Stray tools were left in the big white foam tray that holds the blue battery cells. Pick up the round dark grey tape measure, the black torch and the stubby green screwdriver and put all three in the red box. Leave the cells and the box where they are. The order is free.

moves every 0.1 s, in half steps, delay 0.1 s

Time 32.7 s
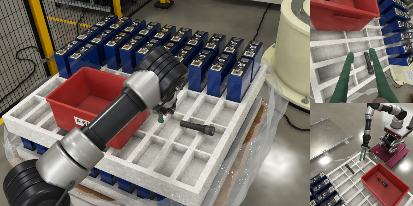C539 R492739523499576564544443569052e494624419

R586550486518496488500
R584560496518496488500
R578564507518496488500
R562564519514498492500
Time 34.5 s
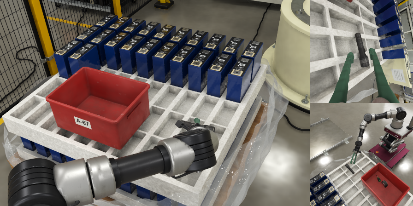C539 R525767528505561579532424556052e511673404

R494504508
R492514522
R491524536500498500500
R495528544
R497534548
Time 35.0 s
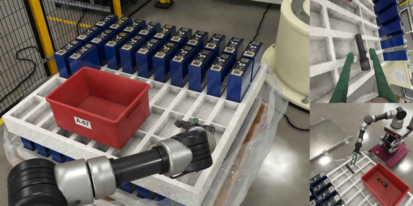C539 R524770532504561579532424557052e508678408

R497532548
R499526538
R499518528
R498512522
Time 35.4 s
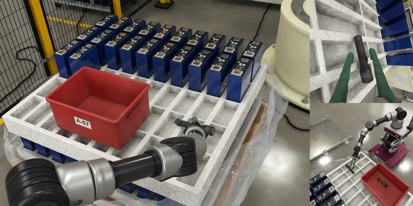C539 R524778543503561579532424557052e500692417

R496508514
R496500504
hold
hold
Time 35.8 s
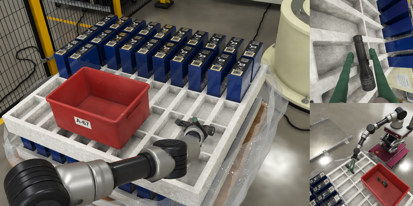C539 R525782547503561579532424557052e494698421

hold
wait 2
R496492496
hold
hold
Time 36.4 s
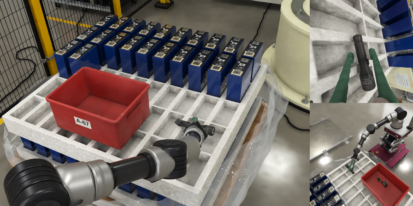C539 R525782547504561579532424557052e494698421

hold
R494490496500500500460
R494490496500500500460
R494490496502500498460
R494490496502500498465
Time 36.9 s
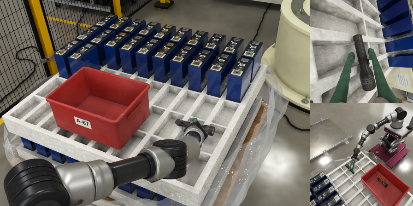C539 R525782547503561579532424557035e494698421

R494490496500500500500
hold
hold
hold
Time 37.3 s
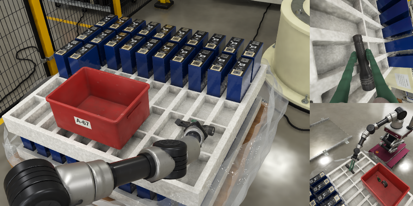C539 R525782547503561579532424557027e494698421

R494474496
R494456498
R496436500
R490424502
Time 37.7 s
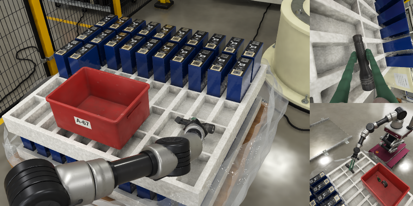C539 R525777547504561579532424557027e497694420

R476412506496502502500
R462406509492506506500
R448408513490510510500
R434410517488512514500
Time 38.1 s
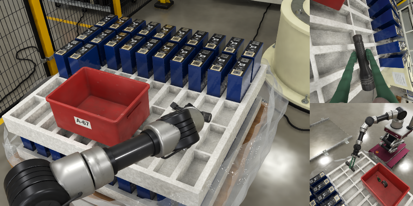C539 R520759548505563577536427558027e501671423

R424418517486514514500
R418426516484514514500
R414434520486514512500
R410440522486514514500
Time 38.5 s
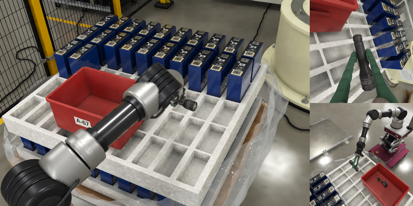C539 R506745551505570571548436560027e489642435

R406444522486514514500
R404448522486514514500e407474554
R404454522486514512500e411488550
R404462520486514512500e415500548
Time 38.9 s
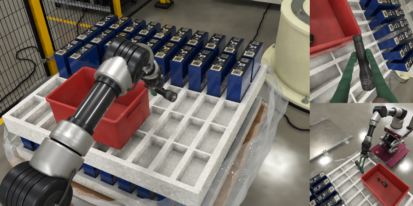C539 R484732557504578562562449560027e468625445

R400464522486514514500e415508546
R398472520488514514500e421518545
R396482520488514512500
R394490520488512512500
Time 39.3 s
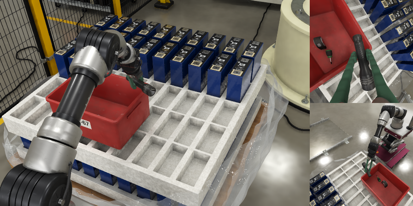C539 R462725562502585553574463556027e449619452

R396506520488512514500
R406524518488514512500
R420554515490512510500
R440578509492510510500
